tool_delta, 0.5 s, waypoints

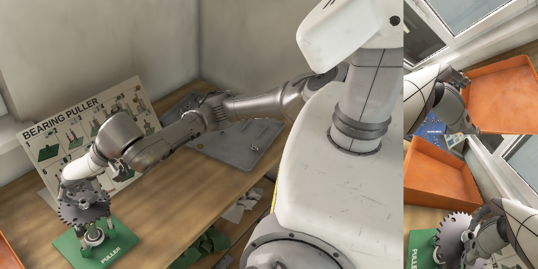R -290 685 575, -4 100 3, -99 -4 -14, 7, tips 17 35 122, 22 68 124, 7 48 68, -11 47 60. L -447 513 244, 0 100 0, 95 0 -32, 104, tips 9 10 133, 25 -112 135, 6 -113 135, -11 -113 131. Base. Camera 854, 0 63 78, 100 0 0

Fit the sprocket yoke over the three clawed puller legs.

R501500505499499500493t511521491i500480489m500500500r500499500 L500501500500500500500 B500500500
